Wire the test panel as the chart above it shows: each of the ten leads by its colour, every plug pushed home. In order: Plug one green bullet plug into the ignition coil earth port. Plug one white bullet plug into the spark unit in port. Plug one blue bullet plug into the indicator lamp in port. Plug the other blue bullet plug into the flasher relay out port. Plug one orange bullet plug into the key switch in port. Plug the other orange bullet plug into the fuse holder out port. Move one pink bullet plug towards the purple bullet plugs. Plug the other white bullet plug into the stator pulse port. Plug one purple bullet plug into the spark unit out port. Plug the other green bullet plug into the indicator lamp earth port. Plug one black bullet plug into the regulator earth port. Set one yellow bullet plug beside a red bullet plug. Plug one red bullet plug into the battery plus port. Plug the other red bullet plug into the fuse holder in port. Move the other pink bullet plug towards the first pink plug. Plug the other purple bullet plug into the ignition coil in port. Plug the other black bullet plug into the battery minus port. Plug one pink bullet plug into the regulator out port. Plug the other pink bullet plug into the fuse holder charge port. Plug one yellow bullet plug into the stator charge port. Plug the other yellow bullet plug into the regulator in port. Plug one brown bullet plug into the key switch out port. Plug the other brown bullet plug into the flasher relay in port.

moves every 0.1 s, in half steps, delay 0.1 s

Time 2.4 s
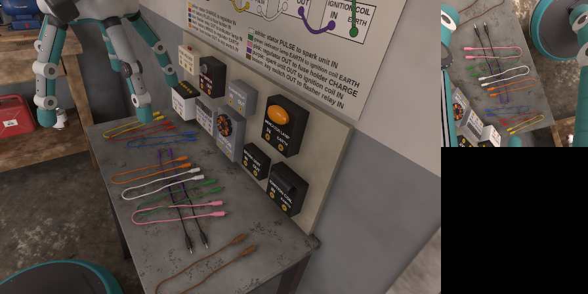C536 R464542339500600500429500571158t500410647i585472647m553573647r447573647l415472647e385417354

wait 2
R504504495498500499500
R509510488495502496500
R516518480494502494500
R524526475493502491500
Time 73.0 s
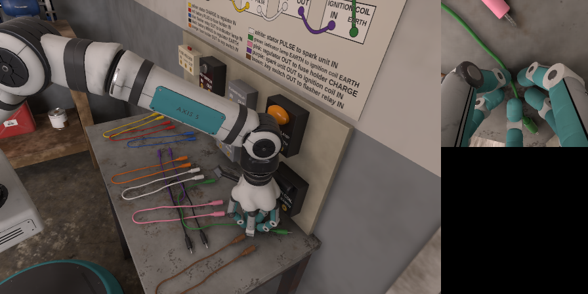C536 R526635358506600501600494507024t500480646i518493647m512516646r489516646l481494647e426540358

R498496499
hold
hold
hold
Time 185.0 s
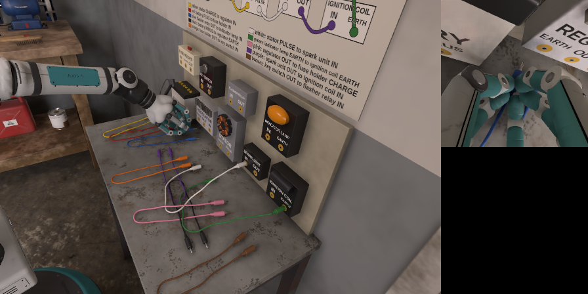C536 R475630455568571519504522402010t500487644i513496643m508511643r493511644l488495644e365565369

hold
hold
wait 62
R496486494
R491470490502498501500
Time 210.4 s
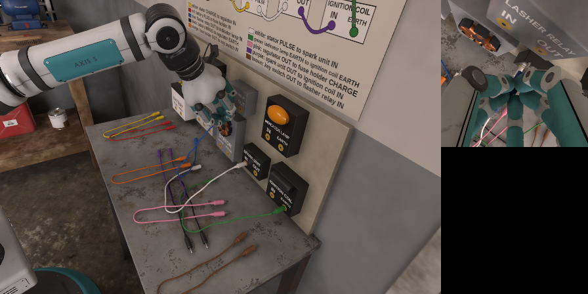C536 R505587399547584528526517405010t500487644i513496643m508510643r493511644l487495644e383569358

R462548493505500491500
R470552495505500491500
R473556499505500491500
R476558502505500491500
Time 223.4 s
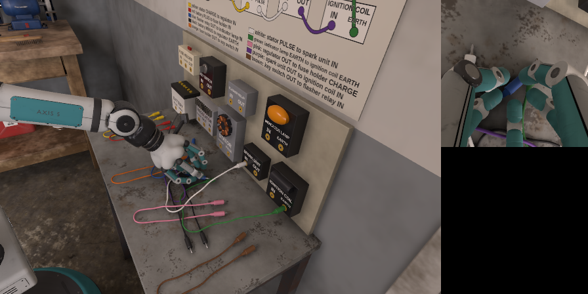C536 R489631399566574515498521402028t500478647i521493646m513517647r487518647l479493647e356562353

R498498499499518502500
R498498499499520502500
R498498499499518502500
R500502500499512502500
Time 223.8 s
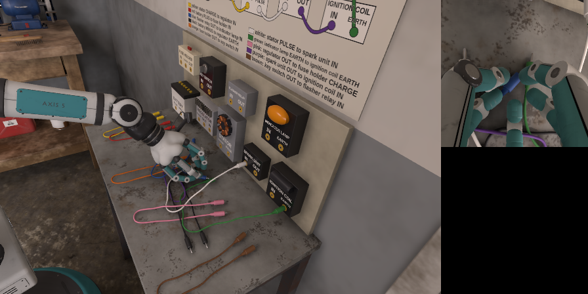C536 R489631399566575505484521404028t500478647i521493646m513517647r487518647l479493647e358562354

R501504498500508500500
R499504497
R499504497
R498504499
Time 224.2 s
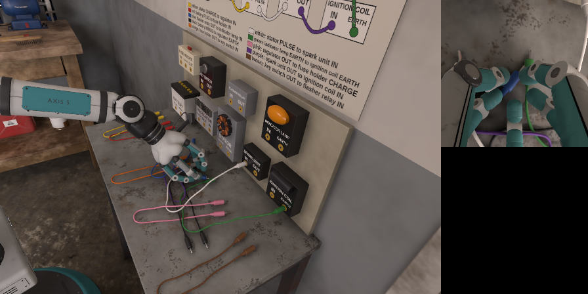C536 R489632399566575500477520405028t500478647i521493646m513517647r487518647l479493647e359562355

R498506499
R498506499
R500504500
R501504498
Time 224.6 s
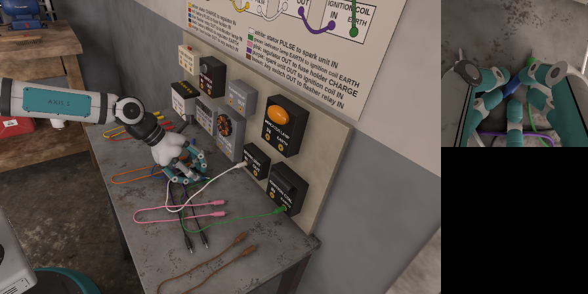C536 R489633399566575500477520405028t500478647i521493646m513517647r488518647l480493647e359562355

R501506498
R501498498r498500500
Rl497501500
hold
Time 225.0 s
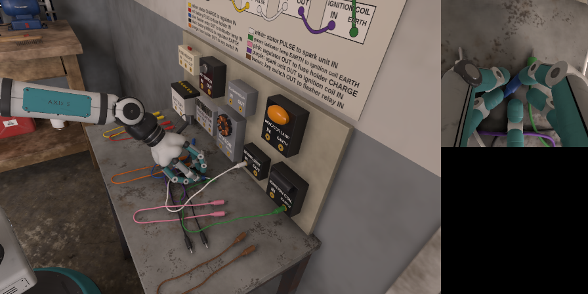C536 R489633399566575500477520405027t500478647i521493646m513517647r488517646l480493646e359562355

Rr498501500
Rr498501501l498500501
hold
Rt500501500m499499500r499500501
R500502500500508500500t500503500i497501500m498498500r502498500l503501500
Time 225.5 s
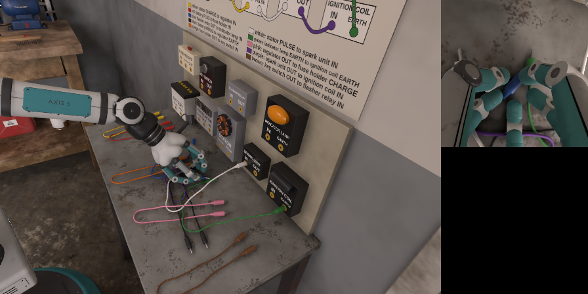C536 R489633399566575500477520405028t500478647i521493646m513517647r487518646l479493646e359562355

R500504500500520500500t500503498i496501498m497496498r502497498l504501498
R500504500500518500500t500506497i492503496m495493496r504494496l507502496
R500502500t500505498r503494497l506502497
R500500500i495502498
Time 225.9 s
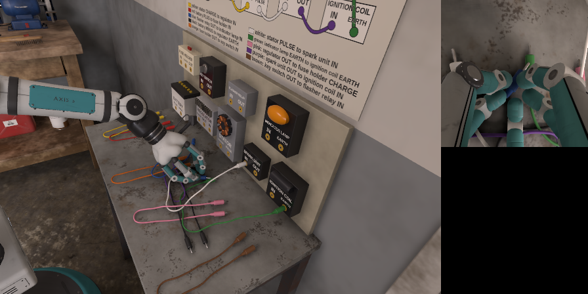C536 R489634399565575493468520408017t500483645i515495644m509512644r491514644l485495644e361563356

Ri498501500l502501500
hold
Rt500501500i499500500m499499500r501499500
Rl501500500
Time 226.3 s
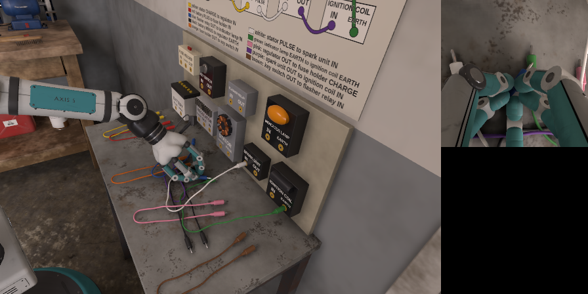C536 R489634399565575493468520408011t500485644i512496643m507510643r492511643l487496643e361563356

hold
Rt500501500i499501500m499498500r501498500l501501500
Rl501501500
Ri498501499m499498499r501498499l502501499
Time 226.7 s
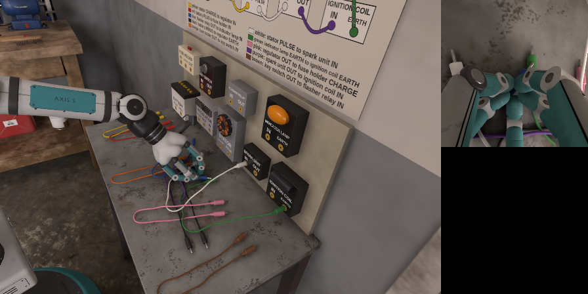C536 R489634399566575493468520408010t500486644i512496643m507510644r492510644l488496644e361563357

Rt500502499i498501499l502501499
Rm499498499r502498499
hold
Rr501498499
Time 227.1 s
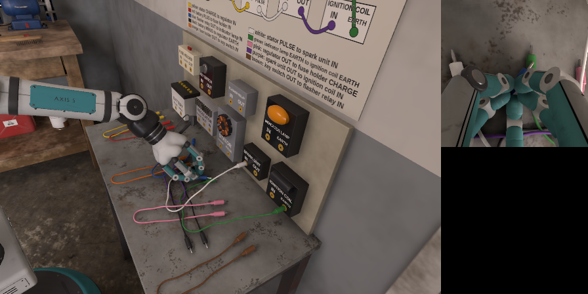C536 R489634399566575493468520408009t500487644i511496643m507509644r493510644l488495643e361563356

hold
Rt500501500
hold
R499496497t500501500i499501500m499499500r501499500l501501500
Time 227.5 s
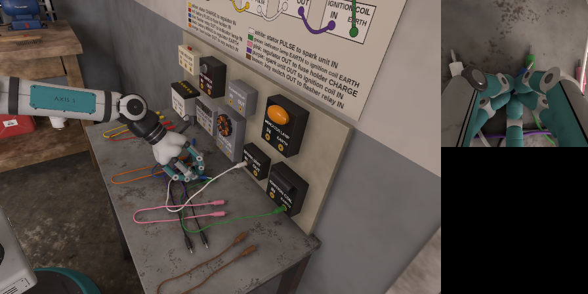C536 R489634399566575493468520408008t500487644i511496643m507509644r493510644l488495643e361563356

R499490497t500496501i504499501m502503501r498503501l496500501
R499484497t500493501i507498502m504506502r496506502l493499502
R496478499t500489502i511497503m507510503r493509503l489497503
R492478499t500489501i512496502m508511502r492510502l488496502
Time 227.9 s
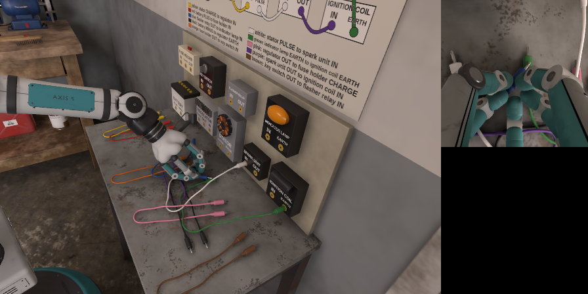C536 R489632399566575493468520408018t500482646i516495645m509513645r490513645l484495645e361562356

R492480499t500489501i512496501m508511501r493510501l488496501
R494484500t500493500r495507500l492497500
Rm503504500
hold
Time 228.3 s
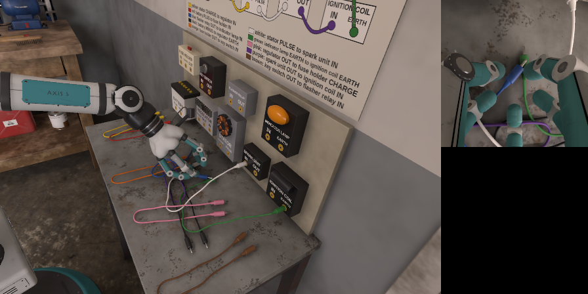C536 R488628399566575493468520408044t500470647i528491646m518524647r483524647l471491646e359562355

hold
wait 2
R499496502500494500500t500501500i499500500m499499500r501499500l501500500
R496492505501484498500t500503499i496501499m497496499r503496499l504501499
R493490508503476499500t500501500i499500500m500499500r501499500l501500500
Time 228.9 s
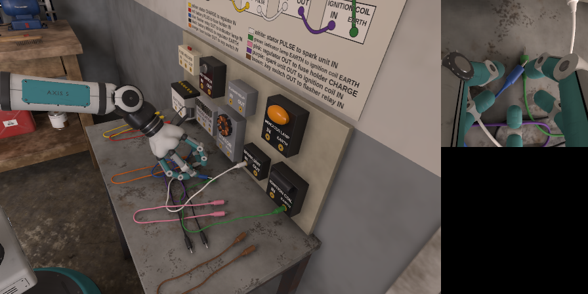C536 R488628400566575495469520407046t500469646i530490646m518525647r482525647l470490646e359562355

R491488512503470499500
R493490514501468498500
R492488516501466496500m500501500r499501500
R492488516501466496500
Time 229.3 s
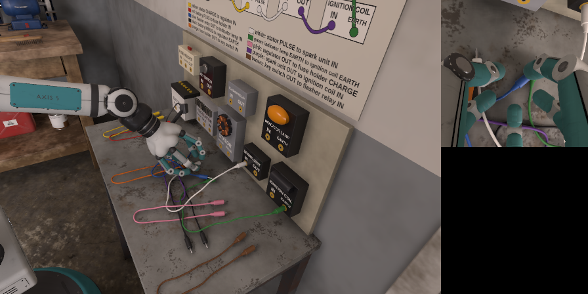C536 R486626403566574509490521403043t500471646i528491646m518523646r483523646l472491646e355562353

R493488514501466496500
R492486516501466496500
R493486514501466498500
R493488514501466498500
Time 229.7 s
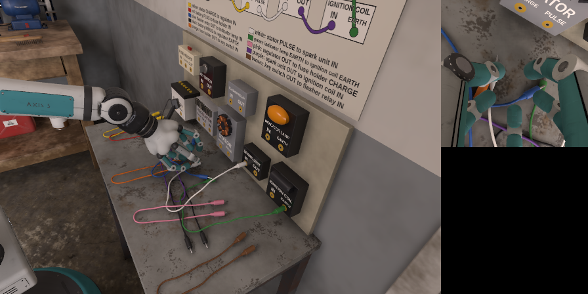C536 R484623407564572526515522404043t500470646i528490646m517524646r482524646l472491646e352561351

R495490515503466499500
R496494522503466499500
R499500525501466498500
R501504528500466500500
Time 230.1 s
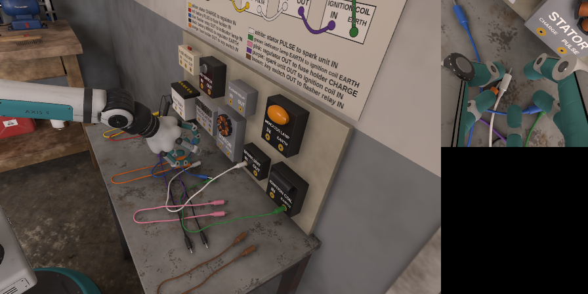C536 R483621412556571542539522411043t500470646i528490646m517524646r482524646l472491646e354561351

R501506528500466500500
R501506526500466500500
R503504527502466501500
R502504529503466499500
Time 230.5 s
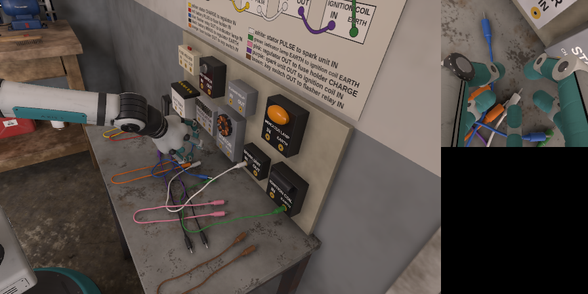C536 R483623419543571555561522424043t500470646i528490646m517524646r482524646l472491646e360562353

R502506530501466498500
R502506529500466500500
R502504529500466500500
R502504529500466500500
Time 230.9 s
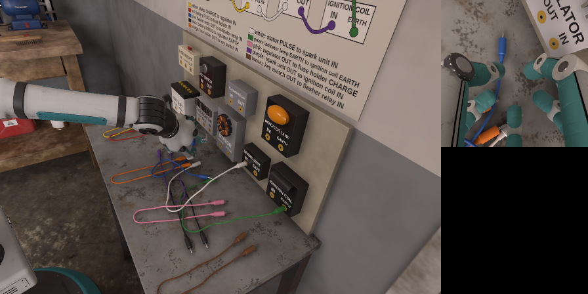C536 R483624426528571565579522442043t500470646i528490646m517524646r482524646l472491646e370564356

R502504529502468501500
R501506526502470501500
R500504523500472500500
R500502517500480500500
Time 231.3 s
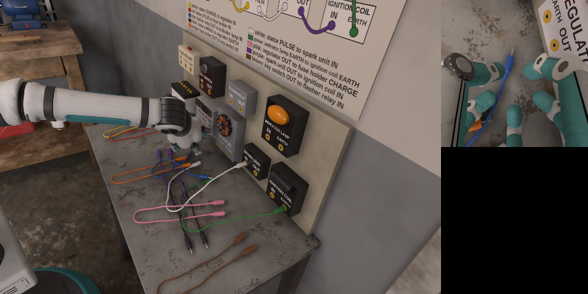C536 R484626432511571570590522463043t500470646i528490646m517524646r482524646l472491646e380568359

R500500511500486500500
hold
hold
R498498499
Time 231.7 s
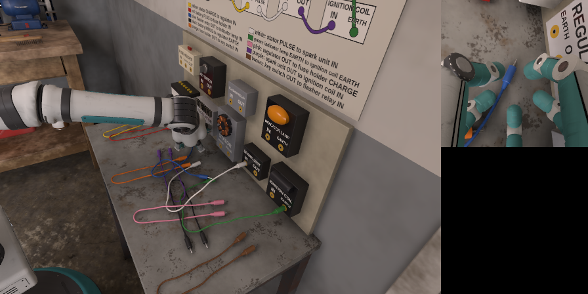C536 R484626435503571570594522474043t500470646i528490646m517524646r482524646l472491646e385570361

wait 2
R500500500t500503500i497501500m498498500r502498500l502501500
R499502504500498500500t500505500i496502500m497496500r503496500l504502500
R499504508
R499504508t500505500i496502500m497496500r503496500l504501500
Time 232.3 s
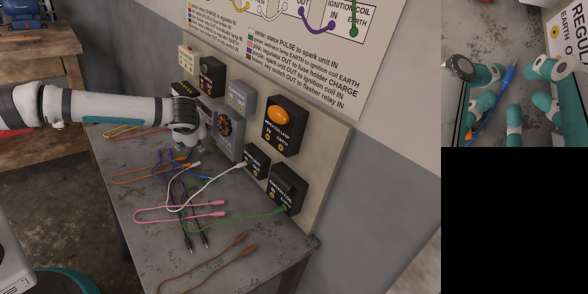C536 R484626436503571570594522474039t500473646i526491646m516522646r484523647l473491646e385571361

R499504508502498501500i496501500m498497500r502497500l504501500
R499504508t500502499i497501499m498497499r502497499l503501499
R500504506t500505498i493502497m496493497r505493497l507502497
R501504504t500500501i499500500m500499500r501499500l501500500
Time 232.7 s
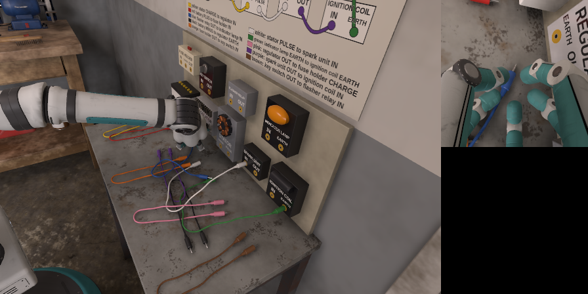C536 R484628438502571571594522475029t500478646i522493646m513518646r486519646l478493646e387571362

R501506503t500501499i498501499m499498499r501498499l502501499
R499508502t500503498i495501498m497496498r503496498l505502498
R497510501t500499500i501499501m501502501r499502501l499500501
R497510501i503499502r498503502
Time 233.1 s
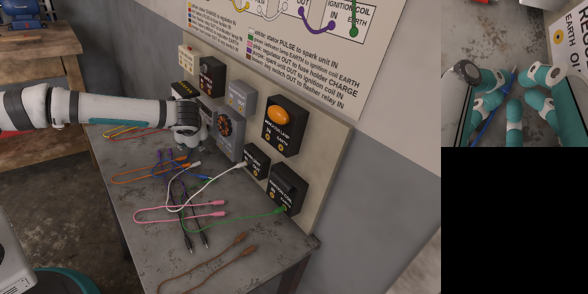C536 R484630439502571571594522475022t500480645i518494645m511515645r489515645l482494644e387572362

R498508499t500497502
R499504497
R501504498
R500504500
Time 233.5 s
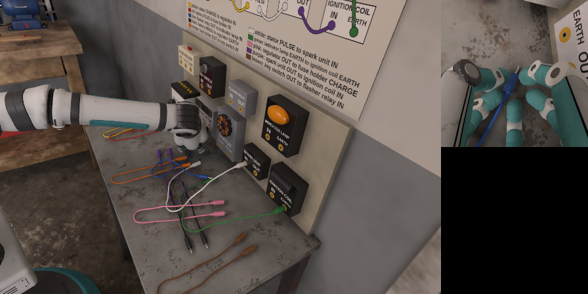C536 R484632439502571571594522475027t500478646i521493646m513517646r487517646l480494646e387572363

R498504499
R498502499
R499502497
R498502499
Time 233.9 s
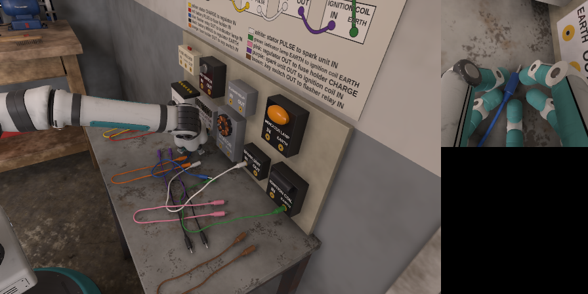C536 R484633439502571571594522475028t500478647i521493646m513517646r488518646l480493646e388572363

R498504499l499500501
R498504499500498500500
R498498499500500500500r497501501
Rl497500501
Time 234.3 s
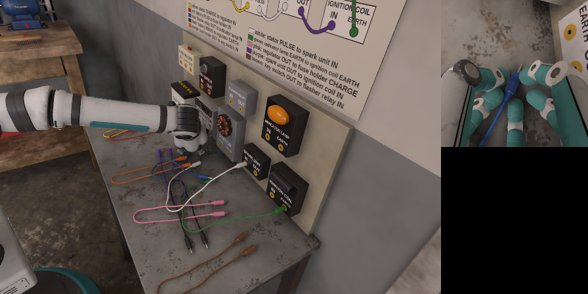C536 R484633439502571571594522476027t500478647i521493646m513517646r489517646l481493646e388572363

Rl497500501
Rr497501501
Rl497499501
hold
Rt500502500i499501500m499499500r499499501l500500501
Rt500505500i496501500m498497500r502496500l503501500
R500502500500498500500t500505500l504501500
Ri496501500m497497500r502497500l504501500
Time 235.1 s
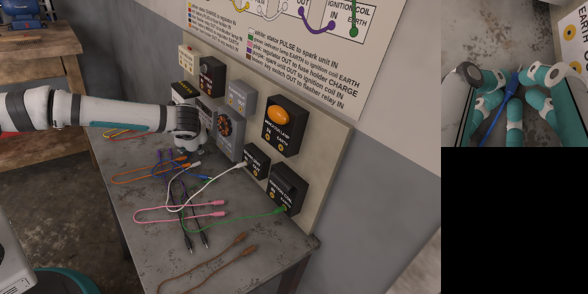C536 R484633439502571571594522475023t500481647i519494647m512516646r489515647l482494646e387572363

Rt500503498i496502498m497496498r503496498l504502498
Rt500505497i492503496m495494496r504494496l507503496
Rt500505498m496494497
Rl505502498
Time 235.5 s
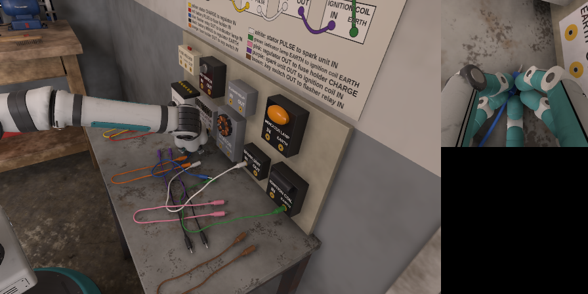C536 R484634439501571571595522476011t500486644i513496644m508511644r493512645l487495644e388572363

Rm499498499
hold
Rt500496502i504499503m503504503r497502503l496500502
Rl496500503
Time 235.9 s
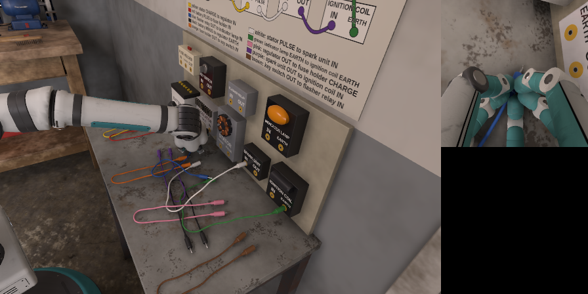C536 R484634439501571571595522476010t500487645i511496644m507510644r493511644l488495645e388572363

Rr497502503l496501503
Ri502499501m501501501l498501501
Rt500497500i503499500m502502500r498502499l498500499
R498496499t500496500i505498500m502503500r497504499l495499499
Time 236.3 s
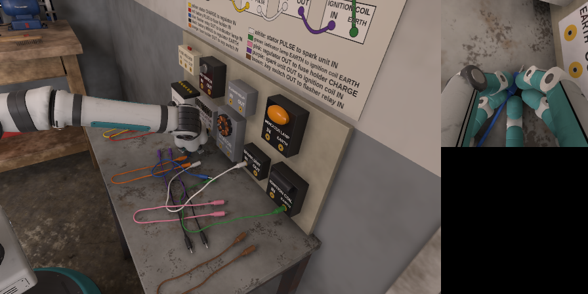C536 R484633439501571571595522476017t500484647i515495646m510513647r490514647l484495647e388572363

Rm502503500
R497494501r498502500l498499500
R499496502
hold
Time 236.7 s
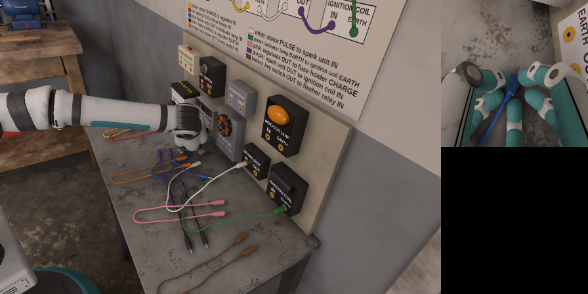C536 R484633440501571571595522476025t500480646i520494646m512516647r488517646l480494646e388572363

hold
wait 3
R499500497
R499502497
hold
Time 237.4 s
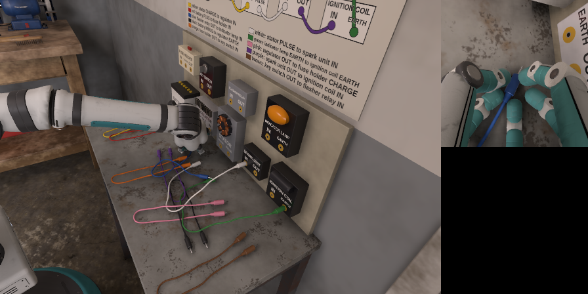C536 R484633440501571571595522476025t500480646i520494646m512516647r488517646l481494646e388572363

R501502498r500500501
R501504498
R500504500l499501501
R497504501r498501501l498501501
R497506501r497502502
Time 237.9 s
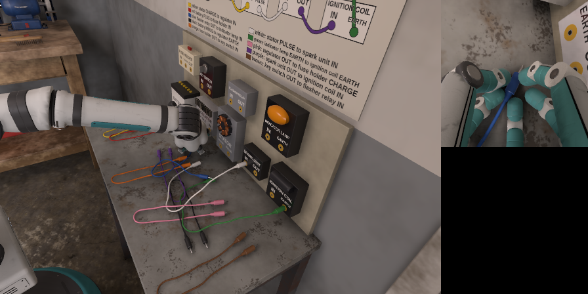C536 R484634440501571571595522476023t500480646i520494646m512516647r490515646l483493646e388572363

Rl496501502
R500508500r496502502
Rr495503502l495502502
Rl494502502
R497508501r493504503l493502503
Rl492502503
Rr492504503
Rt500502500i499500500m499499500r496501502l496502502
R499510502t500505500i496501500m497496500r500497501l501502501
R499512502l502502501
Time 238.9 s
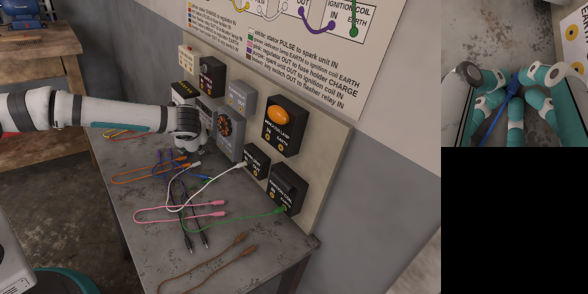C536 R484634439502571571595522476023t500480647i520494646m512516647r491515646l484493645e388572363

Rt500505500i496502500m497496500r500497501l502502501
R497508501i495502500m498497500r497501502
Rt500502499i497501499m498497498r498498500l499502500
Rt500506497i493502496m495493495r501494497l504504497
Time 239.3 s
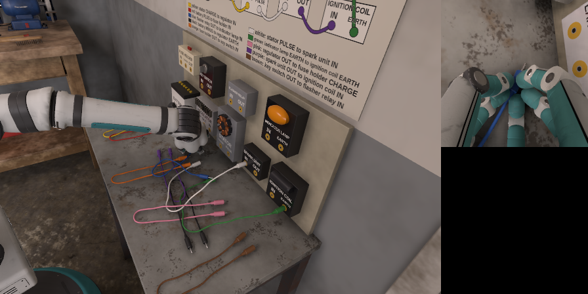C536 R484635439502571570595522476012t500486647i515495647m509512647r495512645l489494645e388572363

Rt500509495i490503494m492490493r504490495l509506495
Ri490503495m492491494r504490495l509506495
hold
Ri493503496l508505495
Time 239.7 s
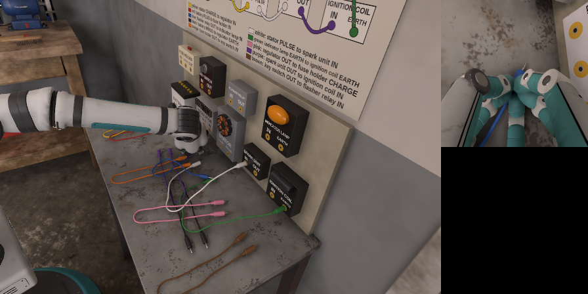C536 R484635439502571570595522476007t500488646i510496644m507508645r496510645l491495645e388572363

R497502501
R497498501
R497494501
R496490499
R497486497
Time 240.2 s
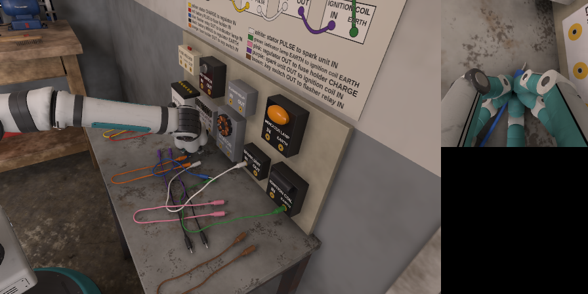C536 R484635440501571570595522476006t500488645i509496644m507508645r495510645l490495645e388572363

R497484497
R497486497
R496486499
R496488499
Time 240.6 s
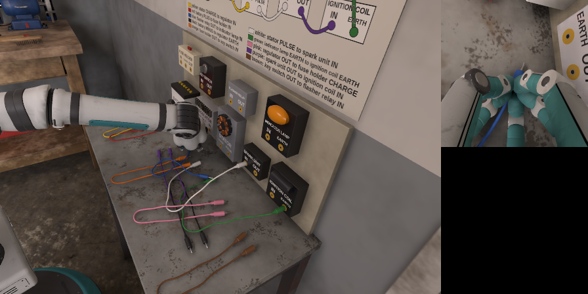C536 R483632439501571571595522476006t500488645i509496644m507508645r495510645l490495645e387572363

hold
R499496497
hold
hold
R495488496500506500500
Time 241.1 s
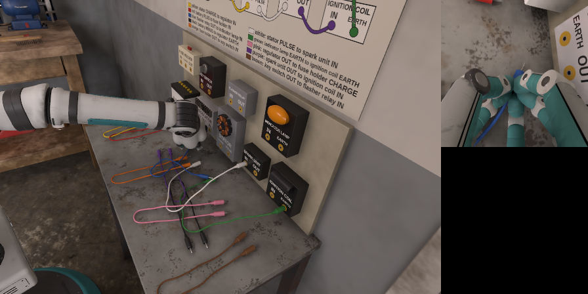C536 R483631439501571571595522476006t500488645i509496644m507508645r495510645l490495645e387572362

R491474490500512500500t500505497i495502497m495494496r503493496l506504496
R484458486500518500500t500506497i494503496m494493495r504491495l508505495
R483448481500522500500t500507497
R487446478502524501500
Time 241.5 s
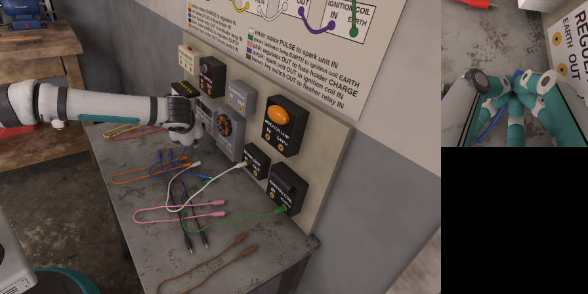C536 R481626438507571570592522468007t500488645i509496644m507508645r495510645l490495645e381569361

R492448474503524499500t500507496i493503495m493492494
R500452470503524499500t500507496i493503496r505490494l509505495
R503452467503524499500
R505452463503524499500i493503496
